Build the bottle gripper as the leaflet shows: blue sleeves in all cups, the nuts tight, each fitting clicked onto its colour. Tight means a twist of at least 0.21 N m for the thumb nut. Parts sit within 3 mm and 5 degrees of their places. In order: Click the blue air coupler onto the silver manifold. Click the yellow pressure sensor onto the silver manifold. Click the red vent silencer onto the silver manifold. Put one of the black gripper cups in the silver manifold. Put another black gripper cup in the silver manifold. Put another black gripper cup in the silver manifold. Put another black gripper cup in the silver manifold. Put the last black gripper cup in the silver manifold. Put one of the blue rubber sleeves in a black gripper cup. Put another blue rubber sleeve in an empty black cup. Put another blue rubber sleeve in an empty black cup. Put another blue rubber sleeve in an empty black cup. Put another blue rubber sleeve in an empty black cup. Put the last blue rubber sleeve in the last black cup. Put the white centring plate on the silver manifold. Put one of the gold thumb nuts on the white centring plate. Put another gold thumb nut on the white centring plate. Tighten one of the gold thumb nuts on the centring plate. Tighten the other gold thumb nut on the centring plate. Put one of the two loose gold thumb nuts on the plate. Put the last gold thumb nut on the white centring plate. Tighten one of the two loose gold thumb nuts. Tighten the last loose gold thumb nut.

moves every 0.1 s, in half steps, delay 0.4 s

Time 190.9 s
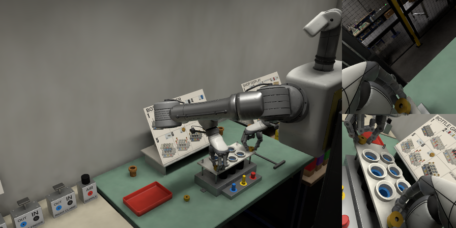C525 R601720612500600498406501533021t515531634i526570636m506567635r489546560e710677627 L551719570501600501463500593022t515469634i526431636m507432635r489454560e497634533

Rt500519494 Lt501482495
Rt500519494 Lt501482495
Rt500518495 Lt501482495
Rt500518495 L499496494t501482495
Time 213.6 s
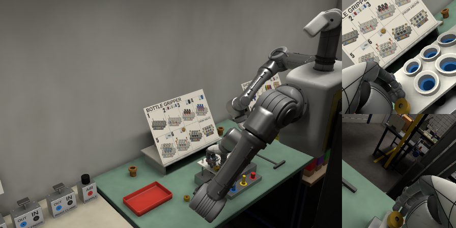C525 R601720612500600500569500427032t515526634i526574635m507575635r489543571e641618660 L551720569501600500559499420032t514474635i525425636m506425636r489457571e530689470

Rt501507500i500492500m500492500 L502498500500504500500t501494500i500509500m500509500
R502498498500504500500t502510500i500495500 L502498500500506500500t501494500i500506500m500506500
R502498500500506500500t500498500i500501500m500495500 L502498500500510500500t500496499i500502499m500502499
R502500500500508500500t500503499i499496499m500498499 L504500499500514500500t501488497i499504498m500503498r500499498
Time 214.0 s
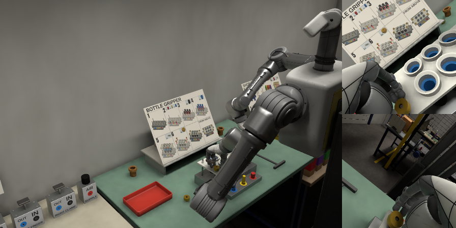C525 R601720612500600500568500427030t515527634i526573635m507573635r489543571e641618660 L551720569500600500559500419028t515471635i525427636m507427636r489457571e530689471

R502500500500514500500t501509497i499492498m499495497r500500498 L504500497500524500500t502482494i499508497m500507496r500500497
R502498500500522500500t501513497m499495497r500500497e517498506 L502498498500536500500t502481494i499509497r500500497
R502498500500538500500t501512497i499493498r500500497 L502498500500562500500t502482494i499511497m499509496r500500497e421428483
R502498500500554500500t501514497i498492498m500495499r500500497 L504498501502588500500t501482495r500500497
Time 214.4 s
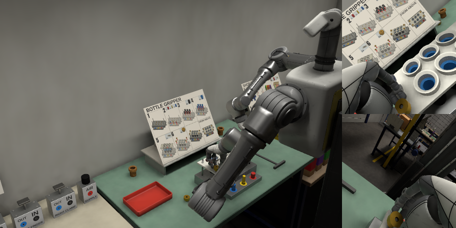C525 R601720611500600500565500424025t515529634i526571636m507568636r489543571e642618661 L551720570500600500553500415024t515470635i526430636m507430636r489457571e528687470

R502498500500562502500t501515496i498491498m500495499r500500497e554498512 L504498499502600498500t501482495r500500497
R504498499498562502500t501517495i498490497m500494498r500500497 L504496499500600498500t501482495i498509498r500499497
R504498499498562502500t501517495r500500497e556492510 L504496499500600498500t501482495r500499497
R504498499500562500500t501517495r500501497 L504498499499600496500t501482495r500499497
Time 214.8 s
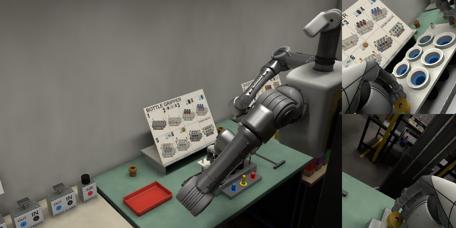C525 R600720611501600501543500409022t515530634i526570636m506567635r489543568e648618663 L551720570499600500511500401021t515469634i526431635m506431635r489456567e513673467

R504498499500560502500t501517495m500495498r500501497 L504498499499600496500t501481495m501507498r500499497
R506498499500560502500t501517495e543488504 L504496499500596498500t501481495
R506500499500560502500t501517495r500501498 L502498500498594498500t501481495r500499498e473378648
R506500497500560502500t501517495 L502498500496596501500t501481494r500499499
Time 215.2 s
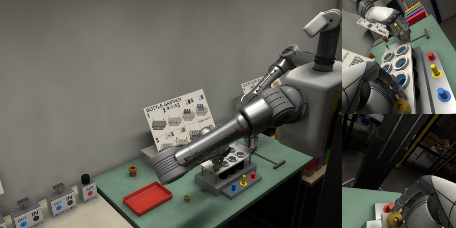C525 R600720612501600501497501400021t515531634i526569636m506566635r489544564e660616665 L551720570499600500440499420021t515469634i526432636m506432635r489456563e493646478

R505498495498560502500t501517495r500501499 L504498499498598500500t501482494r500499499
R505498493498560502500t501517495r499502499 L504498497498602498500t501482495m500508497
R503498493500560502500t501517495 L506496497496604499500t501482495i498510497
R503498493500562502500t501517495 L506498497496602501500t501482495
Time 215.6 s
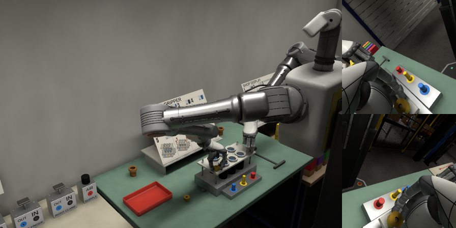C525 R600720612501600501454501411021t515531634i526569636m506566635r489545561e669613665 L551720570499600501402499478021t515469634i526431636m507431635r489454561e486621505

R505498493500564502500t501517495m500496498 L506498497498602502500t501481495e537506598
R503498493501564504500t500517495 L504498497498602502500t501481495
R503498493501558504500t500517495 L504498497498596502500t501481494e544498591
R503498493502552502500t500518495 L504498497498586502500t501481494
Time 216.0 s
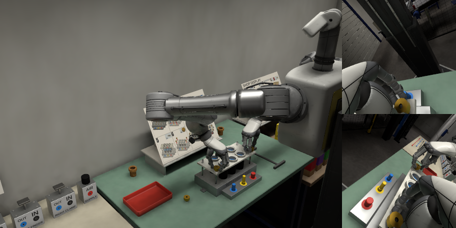C525 R601720612502600500420501440021t515530634i526569635m506566635r489547560e690630661 L551720570501600501414500550021t515469634i526431636m507432635r489454560e491622524

R501498494502536502500t500517495 L504498497498556502500t501481494
Rt500517495 L504498497500524502500t501482495
Rt500517495 Lt501482495
Rt500517495 L504498497500502500500t501482495
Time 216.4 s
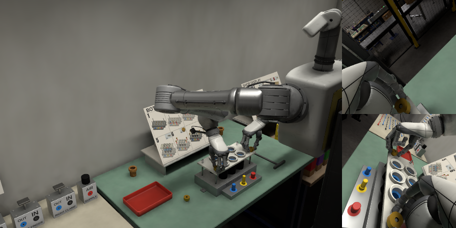C525 R601720612501600499402500478021t515531634i526569635m506567635r488547560e704648650 L551720570501600500466500594021t515469634i526431636m507432635r489454560e498622541

Rt500517495 Lt501482495
Rt500514496i499492498m500496499 Lt500484496i499508498m500506498
Rt500506498i499497499m500498499 L504498497500498500500t500493498i499504499m500503499
R501498492500498498500t500499500i500501500m500501500 L504498497500496500500t500501500i499500500m500499500
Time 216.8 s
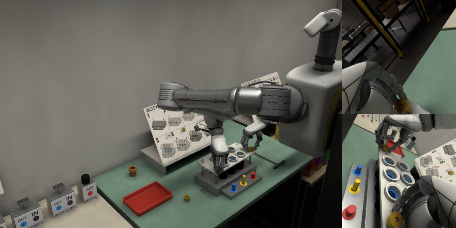C525 R601720612500600500401500485021t515530634i526569635m506567635r488547560e706651648 L551720570500600500476500597021t515469634i526431636m507432635r489454560e500622543

R503498491500494498500 L502498498500494500500i500499500
R503498493500492500500i500501500m500501500 L502498500500488500500i500499500m500499500
R501498496500486500500t500499500i500501500 L502498498500478500500t500501500i500499500m500499500
R500498498500480500500t500498500i500502500m500501500 L502498498500468500500t500502500i499498500m500498500
R500500498500464500500t499497500i500503500m500503499 L500500498500442500500t499505499i499495499m500495499r500501502e478502459
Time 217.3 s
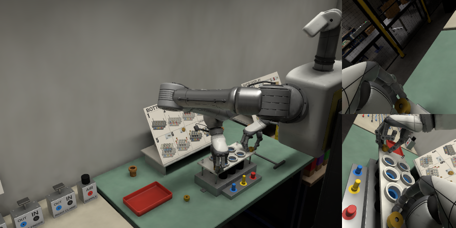C525 R601720612500600500401500484024t515529634i526570636m506568635r488547560e705650649 L551720570500600500474500596024t515471634i526430636m507431636r489454560e500622543

R499500496500448500500 L497500496500416500500t499503500i500496500r500501506
R497498496500440500500t500499500 L497500496500402500500t500501500i500498500m500497500r500501506e464502420
R498496498500438498500i500501500m500502500r500499502 L497498494502398500500r500501506
R500496498500438498500m500502501r501497506 L499498494502398500500r500501505e468496408
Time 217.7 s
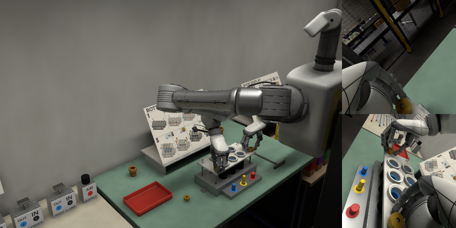C525 R601720612500600500404500471028t515527634i526572636m506570635r488547560e702644653 L552720570500600500455500589028t515472634i526428636m507429636r489454560e497622537

R500498498500438498500r501497507 L499498494502398498500r500501504
R500498500500440498500m501501501r501498507 L499498496502400500500r500501503
R501496504502442498500r500499505e382420507 L499500496502404500500
R500496500502442498500 L505498495504406497500e497554383
